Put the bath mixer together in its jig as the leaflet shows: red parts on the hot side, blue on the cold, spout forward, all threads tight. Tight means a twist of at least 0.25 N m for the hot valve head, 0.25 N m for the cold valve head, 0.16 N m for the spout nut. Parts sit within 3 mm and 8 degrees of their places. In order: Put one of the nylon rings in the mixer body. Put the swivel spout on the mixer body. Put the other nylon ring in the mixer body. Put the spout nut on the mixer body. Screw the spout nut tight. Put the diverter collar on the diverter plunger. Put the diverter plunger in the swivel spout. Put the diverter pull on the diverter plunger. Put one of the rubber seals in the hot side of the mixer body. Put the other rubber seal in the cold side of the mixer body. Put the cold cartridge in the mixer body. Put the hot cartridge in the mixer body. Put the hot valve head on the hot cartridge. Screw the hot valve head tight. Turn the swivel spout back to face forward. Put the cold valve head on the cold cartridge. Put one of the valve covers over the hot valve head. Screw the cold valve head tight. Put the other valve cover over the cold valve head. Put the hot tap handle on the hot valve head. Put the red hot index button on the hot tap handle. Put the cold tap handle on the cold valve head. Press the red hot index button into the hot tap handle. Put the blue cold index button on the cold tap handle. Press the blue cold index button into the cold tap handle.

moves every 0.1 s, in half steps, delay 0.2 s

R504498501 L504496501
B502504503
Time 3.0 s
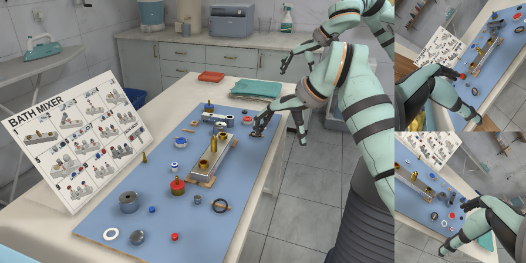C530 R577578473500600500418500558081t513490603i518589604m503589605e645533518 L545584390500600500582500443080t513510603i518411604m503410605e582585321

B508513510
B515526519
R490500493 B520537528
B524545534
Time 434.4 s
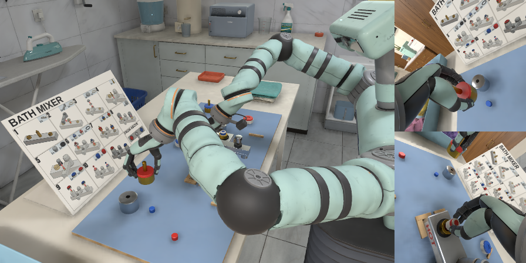C530 R501623431500600500400500492013t513526604i520552605m506551605e568561493 L465611396500600499600500509034t513484605i519438605m505437605e517574328

R503502503
hold
R502498501
hold
hold
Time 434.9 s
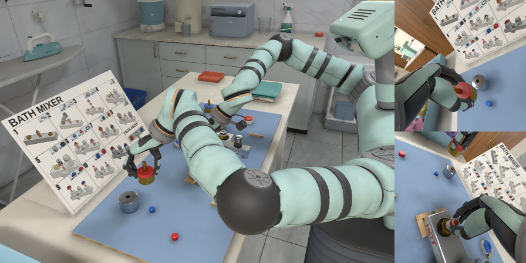C530 R501624432500600500400500492013t513526604i520552605m506551605e568562493 L465611396500600499600500509034t513484605i519438605m505437605e517574328

R504500501
R506502502
R506502502
R504502501t502511497i499495499 Lt500483496i500507499m501508498
R502502501
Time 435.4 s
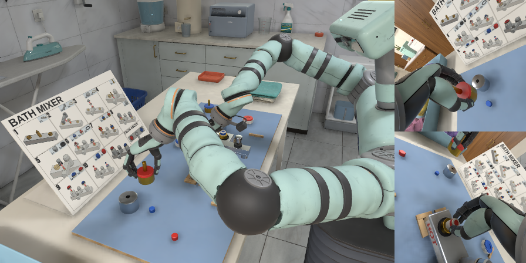C530 R501624432500600500400500492013t513526604i520552605m506552605e568562493 L465611396500600499600500509034t513484605i519438605m505437605e517574328

hold
hold
hold
R504500501
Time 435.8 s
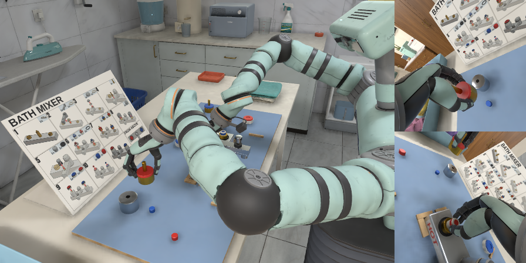C530 R501625432500600500400500492013t514526604i520552605m506551605e567563493 L465611396500600499600500509034t512484604i520438605m506436605e517574328

R502504501
R502506501
R504506501
R504504501
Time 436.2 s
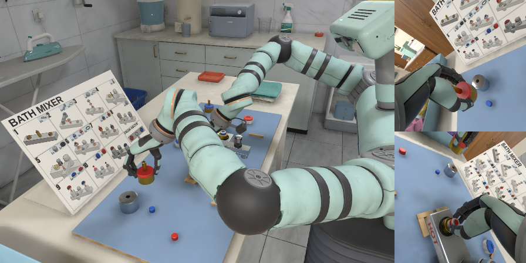C530 R501626432500600500400500492013t514526604i520552605m506551605e567563493 L465611396500600499600500509034t512484604i520438605m506436605e517574328

R502502501
R504502501
Lt502484497
hold
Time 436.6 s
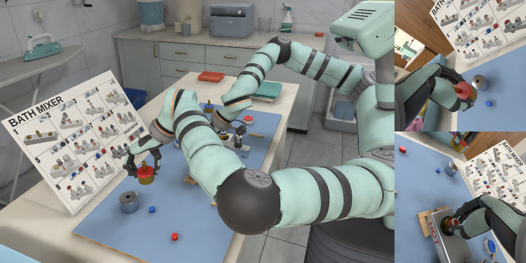C530 R501628432500600500400500492013t514526604i520552605m506551605e567564493 L465611396500600499600500509034t512484604i520438605m506436605e517574328

hold
R504498501
Rt500508498i499496499m500496499
Rt500503500i500499500m500499500
R504496501t500499500i500501500m500501500
Rt500499500i500501500m500501500
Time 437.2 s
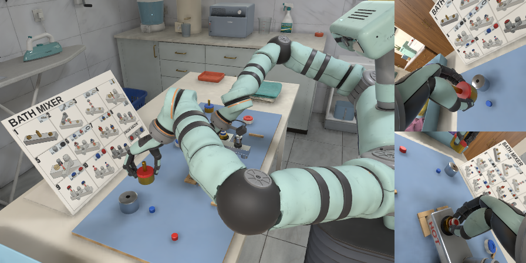C530 R501628432500600500400500492013t514526604i520553605m506552605e567564493 L465611396500600499600500509034t513484605i520438605m506437605e517574328

Rt500498500i500502500m500502500
Rt500498500i500502500m500503500
Rt500495500i500505500m500507500
Rt499494500i500507500m500507500
